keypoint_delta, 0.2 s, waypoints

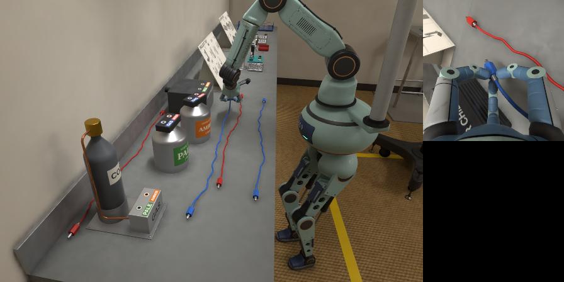R 111 626 1421, 11 76 64, -14 65 -75, 14, tips 0 -15 131, 13 6 132, -13 7 132. Base. Camera 1516, 0 53 85, 100 -1 0

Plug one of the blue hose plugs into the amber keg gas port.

R500494500498509490502491510t500505496i488494491m513494491
